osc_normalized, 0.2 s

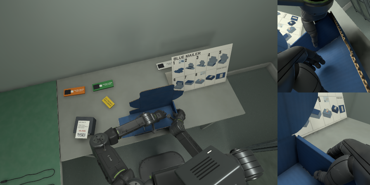R 437 -141 833, 52 16 -84, 34 -94 3, 4, tips 15 30 104, 18 48 104, 4 45 107, -10 40 101, -23 43 92. L 415 -19 833, 5 0 -100, -26 96 -1, 70, tips 12 2 105, 18 -80 105, 3 -80 105, -11 -81 103, -23 -82 89. Base. Camera 165 154 1947, 40 -7 -92, -25 -97 -3

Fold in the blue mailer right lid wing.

[0.000, 0.000, 0.000, 0.000, 0.000, 0.000, 0.87, 0.014, -0.077, 0.029, 0.001, 0.035, 0.010, -0.003, 0.038, 0.013, 0.000, 0.018, 0.004, -0.001, 0.010, 0.000, -0.135, 0.151, -0.015, -0.006, 0.042, -0.177, -0.73, 0.000, 0.000, 0.000, 0.000, 0.000, 0.000, 0.000, 0.000, 0.000, 0.000, 0.000, 0.000, 0.000, 0.000, 0.000, 0.000, 0.000, 0.000]
